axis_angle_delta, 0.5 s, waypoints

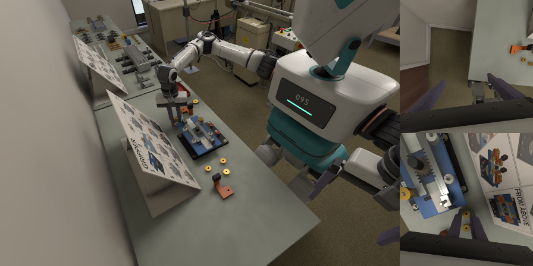R 465 -367 26, 0 0 -100, 86 -50 0, 22. L 346 293 207, 0 0 -100, 23 -97 0, 128. Base. Camera 684 266 651, -32 -60 -73, -85 52 -5

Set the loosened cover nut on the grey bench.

right position: 0.0 0.0 -0.9; rotation: -0.10 -0.39 0.91 0.1; gripper: 3.6
left position: 0.0 0.0 0.0
base: 0.0 0.0 0.0
